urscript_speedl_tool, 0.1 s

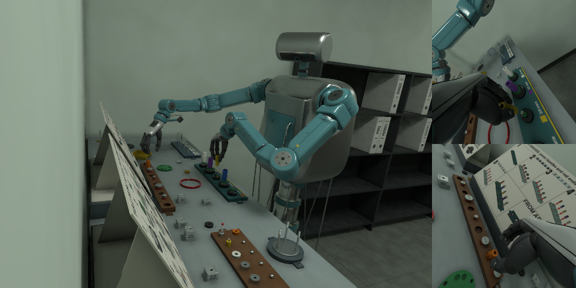R -256 406 1283, 2 100 0, -58 1 -82, 43, tips 16 18 124, 24 76 126, 7 76 125. L 47 399 1239, -1 100 0, 62 0 -79, 9, tips 15 -31 124, 24 -54 125, 7 -56 125. Base. Camera 514, 3 26 96, 100 -10 0

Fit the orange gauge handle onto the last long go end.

speedl(in_tool([-0.014, 0.025, 0.055, -0.02, -0.04, 0.00]), a=5) # right
rq_move(141) # right
set_thumb([0.000, 0.000, 0.000]) # right
set_index([0.000, 0.000, 0.000]) # right
set_middle([0.000, 0.000, 0.000]) # right
speedl(in_tool([0.004, 0.003, 0.007, 0.00, 0.00, 0.00]), a=5) # left
rq_move(255) # left
set_thumb([-0.005, 0.010, 0.010]) # left
set_index([0.000, 0.000, 0.000]) # left
set_middle([-0.003, -0.013, 0.010]) # left
set_base([0.000, 0.000, 0.00])
